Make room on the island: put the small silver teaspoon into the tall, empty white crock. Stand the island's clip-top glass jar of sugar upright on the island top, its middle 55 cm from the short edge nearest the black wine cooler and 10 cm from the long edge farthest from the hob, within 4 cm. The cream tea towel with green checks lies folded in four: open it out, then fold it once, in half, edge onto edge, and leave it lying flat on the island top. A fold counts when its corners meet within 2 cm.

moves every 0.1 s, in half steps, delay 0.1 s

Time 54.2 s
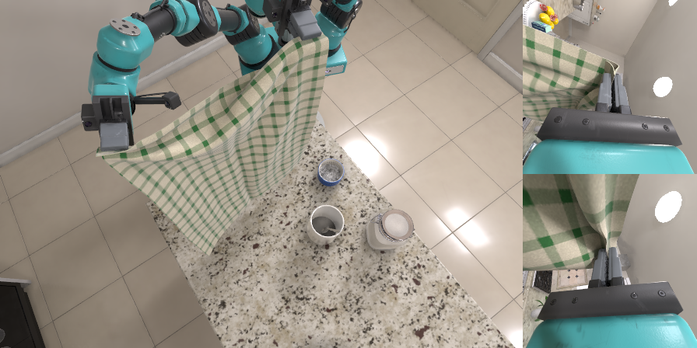C567 R432605309528473408525410535003 L514606361537507408518402500003

hold
hold
hold
hold
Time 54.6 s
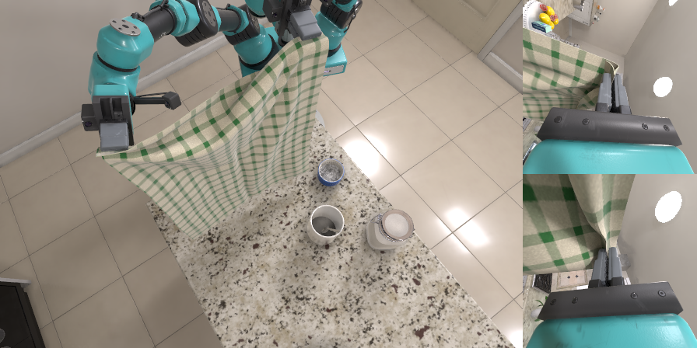C567 R432605309528473408525410535003 L514606361537507408518402500003

hold
hold
hold
hold
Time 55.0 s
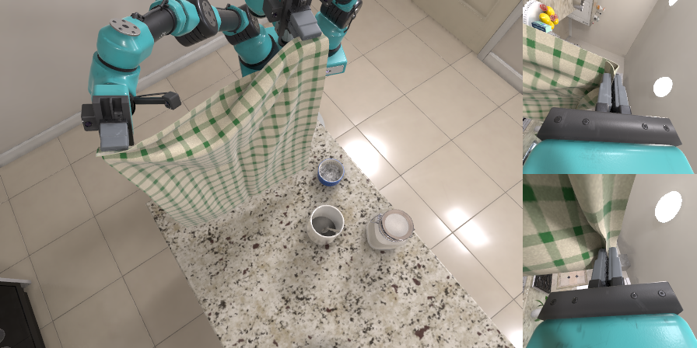C567 R432605309528473408525410535003 L514606361538507408518402500003

hold
hold
hold
hold
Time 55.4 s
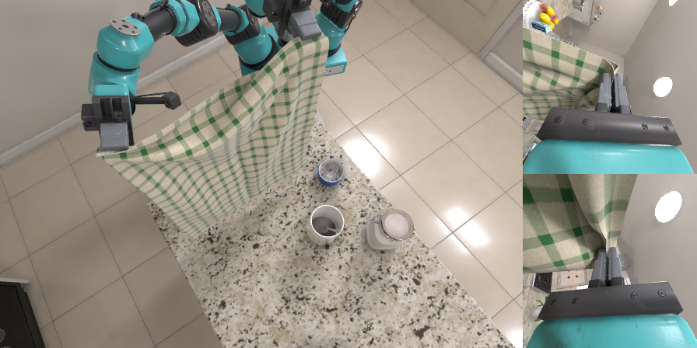C567 R432605309528473408525410535003 L514606361538507408518402500003

hold
hold
hold
hold
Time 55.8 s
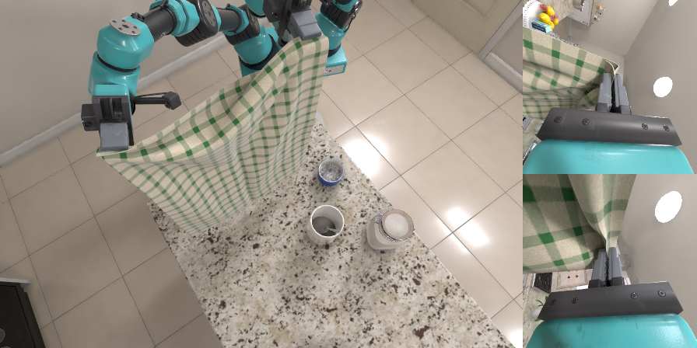C567 R432605309528473408525410535003 L514606361538507408518402500003

hold
hold
hold
hold
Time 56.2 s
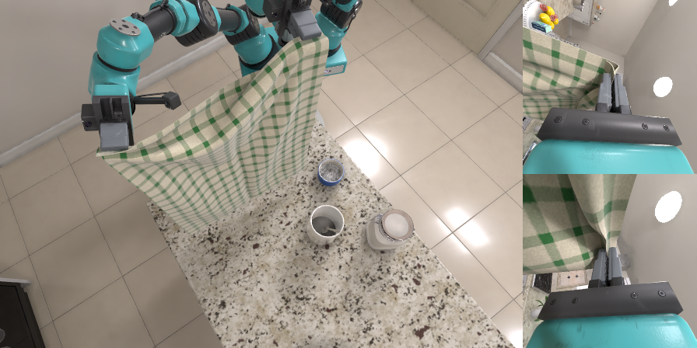C567 R432605309528473408525410535003 L514606361538507408518402500003

hold
hold
hold
hold
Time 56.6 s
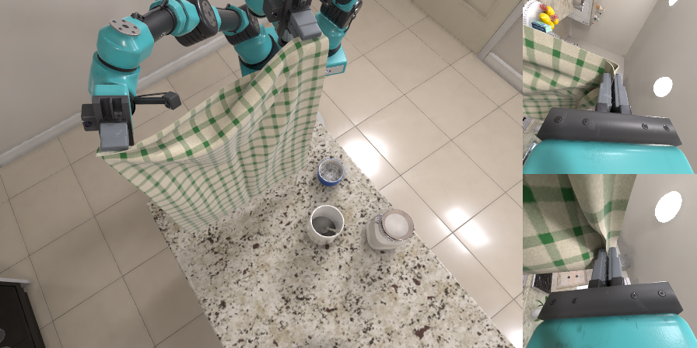C567 R432605309528473408525410535003 L514606361537507408518402500003

hold
hold
hold
hold
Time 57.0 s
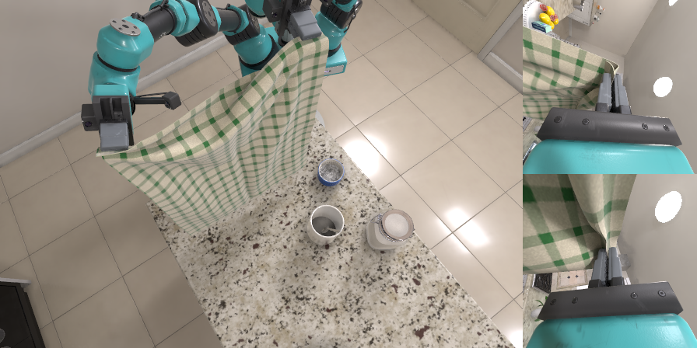C567 R432605309528473408525410535003 L514606361537507408518402500003

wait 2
R500500497 L503502497
R503502494499502501500 L504502496497500500500
R506506489494506503500 L507504490
R504508485491508503500 L510506487
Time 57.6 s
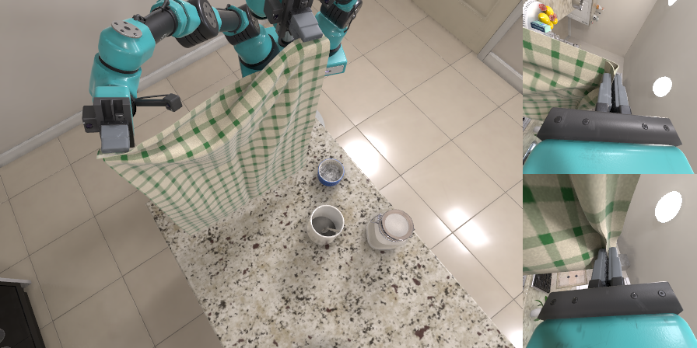C567 R432606308527471408527411536003 L515606360537506407518402501003

R507512479493508504500 L513510482497500500500
R509512477491510506500 L513512482
R509518480494508506500 L513516485500500500500
R503524486500506503500 L510522487504500501500
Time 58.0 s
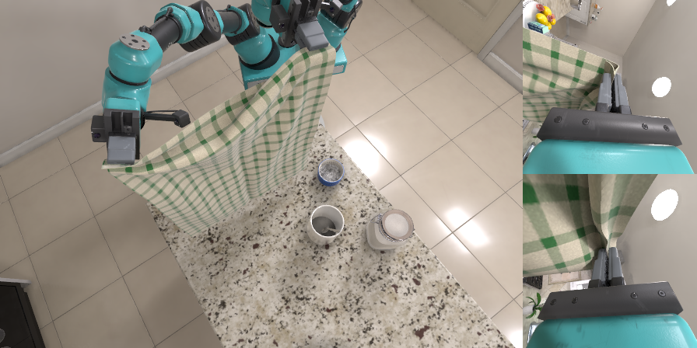C567 R434609304522467408532414539003 L517609356538505407518402502003

R502532493508502503500 L506530494511498503500
R499540499517498503500 L500540500520498506500
R494544508523496503500 L494546508524498507500
R491548514528496503500 L491548514527498510500
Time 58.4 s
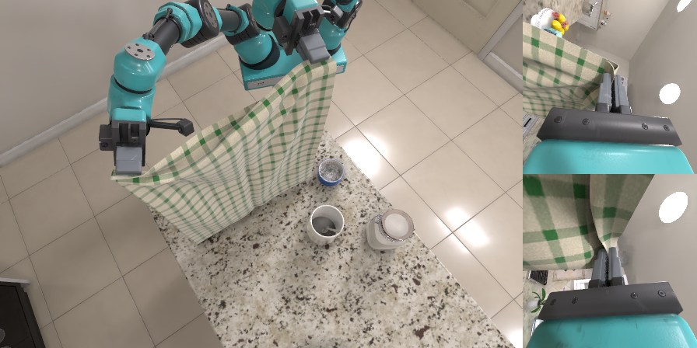C567 R434616303523476406534411531003 L518616356538516409522403492003

R483546525531498506500 L485548525530498510500
R481548532534500509500 L480546534531500512500
R475548541535500508500 L475546541532500513500
R474548542538500508500 L474548542532500513500
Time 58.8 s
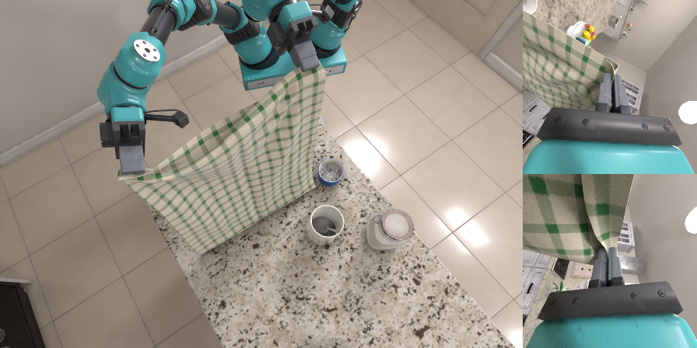C567 R430628310525502403538408507002 L514628363536541416531410469003

R470548543537500509500 L471548545532500513500
R470550546538500510500 L471550548532500513500
R468554550539500509500 L468550550531500512500
R467556552538498508500 L470554552531498512500
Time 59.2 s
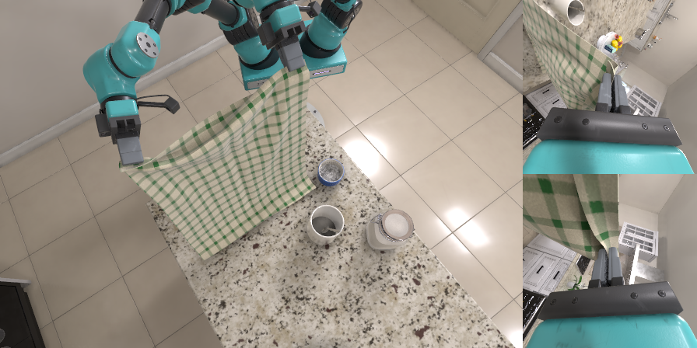C567 R424637319524527407544411485002 L508637371531560426538421451003

R467556552538498508500 L467556555530498513500
R465556553538498508500 L467556555528500512500
R465558556535500508500 L468556556530500510500
R464560557537500506500 L464560557530500510500
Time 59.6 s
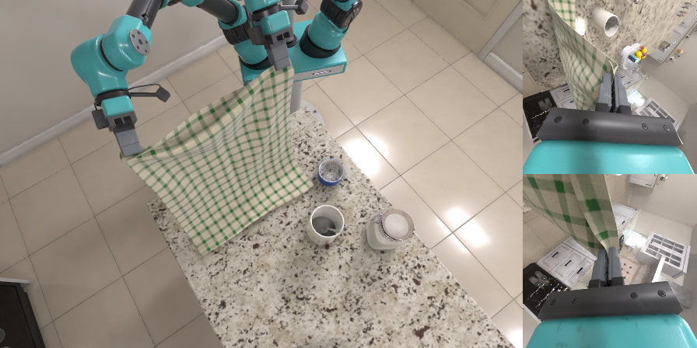C567 R417650330523553418549421462002 L501649383525577441544437436003

R465562559537500506500 L462562559528498512500
R462566559535502505500 L461566560528498512500
R459568564534504503500 L459568564528500512500
R459570564534504503500 L462568565528500512500
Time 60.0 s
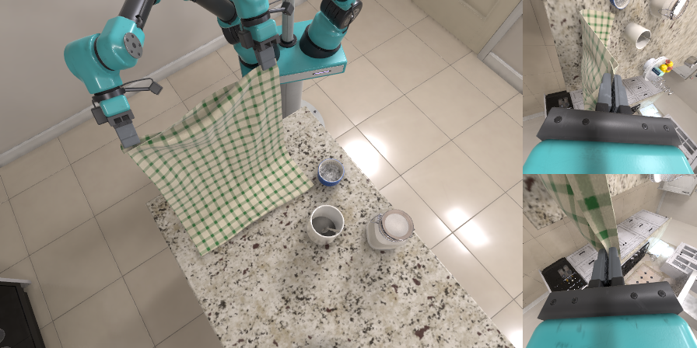C567 R409663343520573435551435443002 L492664396519589459549455425003

R459568564532504505500 L461568566528500512500
R460568562532504505500 L461568563528500512500
R460570562531502503500 L462570562528500512500
R461570563530502505500 L462570562527500513500
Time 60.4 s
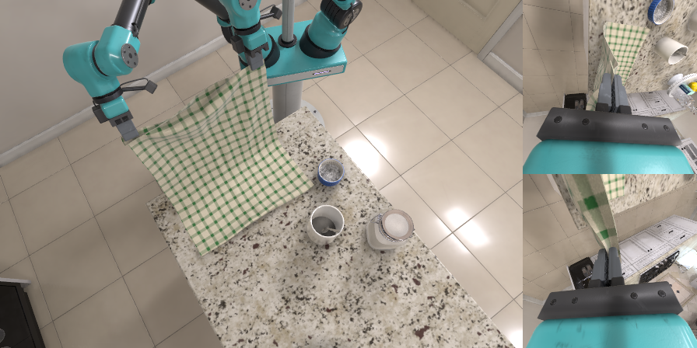C567 R399681359516588456550455426002 L483681412510598481552478418003

R462572562525502506500 L462572562527500513500
R464574557524500507500 L464572560527500513500
R464574557523500509500 L462574559527500513500
R462574559521500507500 L464574557525500515500
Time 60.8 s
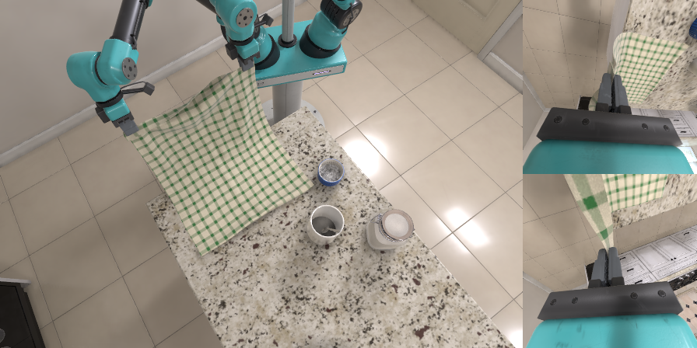C567 R391697372511596473552471419002 L475697425500600500554500416003

R462574559521500507500 L464574557524500513500
R465572556521500507500 L465572556524500513500
R467570555521500507500 L467568555522500512500
R468566550518500507500 L470566552522500512500
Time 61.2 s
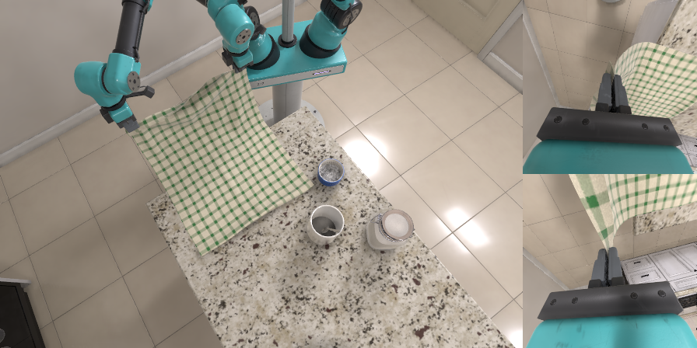C567 R383713385506599488553486416002 L467713437490598517553519417003

R470562546517500509500 L471562548520500512500
R474558542514500509500 L473558541515500510500
R475556541514500509500 L475556541515500510500
R477554539514500509500 L477554539515500510500
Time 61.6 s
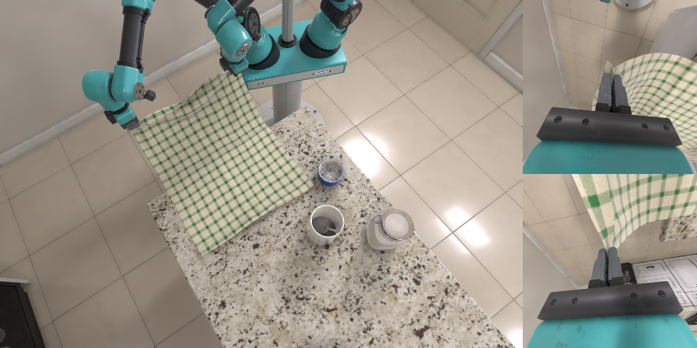C567 R377726394500600499553499415002 L461726447483594530550534421003

R475556541515500507500 L477554539514500512500
R475554541514500506500 L477554539514500512500
R475554538513500507500 L475554538515500510500
R475552538513500510500 L475554538514500509500
